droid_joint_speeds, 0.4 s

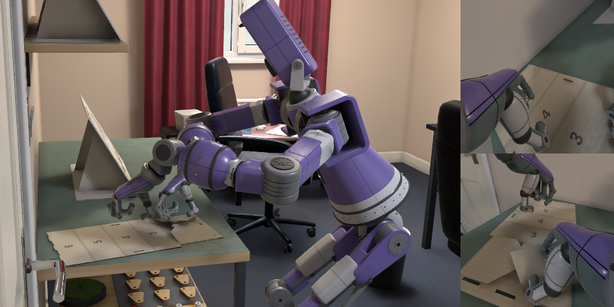R joints 107 17 -89 104 43 -54 89, 488 164 837, -16 48 -87, 95 31 0, 30, tips 16 16 107, 16 78 108, 6 44 75, -10 40 66. L joints 101 55 -64 93 65 -63 27, 622 248 870, -1 -6 -100, -98 20 0, 30, tips 16 -16 107, 16 -78 108, 6 -44 74, -10 -41 66. Torso joints 328. Base. Camera 639 1829 1460, -17 -95 -25, -99 16 3

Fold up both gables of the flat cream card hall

[0.00, 0.00, 0.00, 0.00, 0.00, 0.00, 0.00, 0.68, 0.000, 0.000, 0.000, 0.000, 0.000, 0.000, 0.000, 0.000, 0.000, 0.000, 0.000, 0.000, -0.03, -0.21, -0.05, -0.34, -0.03, 0.13, -0.36, 0.69, 0.000, 0.000, 0.000, 0.000, 0.000, 0.000, 0.000, 0.000, 0.000, 0.000, 0.000, 0.000, 0.000, 0.000, 0.000, 0.000]
